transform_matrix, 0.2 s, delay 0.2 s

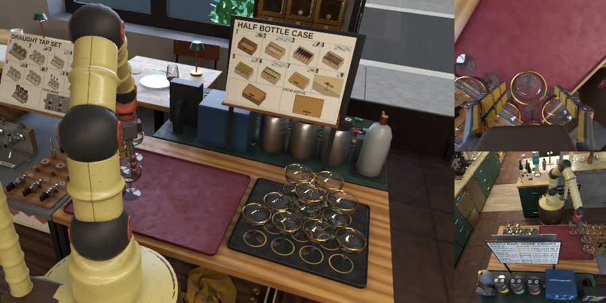R 522 163 143, 0 -1 -100, -81 -59 1, 110. Camera -522 -349 944, 83 14 -54, 21 -98 7
matrix: 0.593 -0.805 -0.005 0.522 -0.805 -0.593 -0.014 0.163 0.008 0.012 -1.000 0.143; gripper: 0.110

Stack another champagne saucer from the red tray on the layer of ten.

matrix: 0.571 -0.821 -0.002 0.522 -0.821 -0.571 -0.008 0.171 0.006 0.006 -1.000 0.140
